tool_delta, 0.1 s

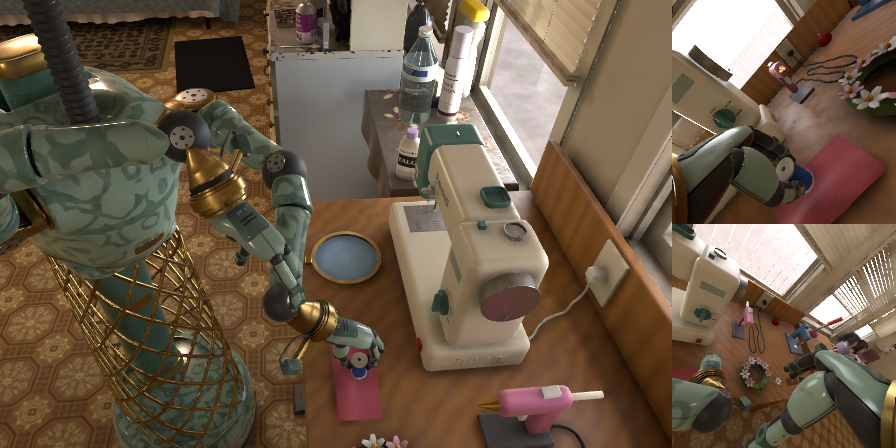R -75 493 400, 0 100 0, 77 0 -64, 81, tips 13 -10 103, 18 89 104, 3 90 105. L 55 759 441, 14 99 1, -99 14 -9, 20, tips 13 -21 105, 20 -54 106, 5 -53 105. Camera 808, 1 70 71, 100 -2 0

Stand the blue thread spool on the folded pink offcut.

R500500500500500500500 L501501507500500500485t502485496i498509497m500506498
